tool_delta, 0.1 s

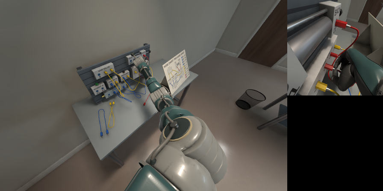R -22 521 780, -31 89 33, 74 0 67, 0, tips 16 37 106, 19 53 108, 7 44 67, -10 42 60, -21 41 54. Base. Head -51 48. Camera 1451, 0 74 67, 100 0 0

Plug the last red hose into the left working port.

R497500502500500500501t503513492i503486491m500500500r500500500l500500500 B500500501
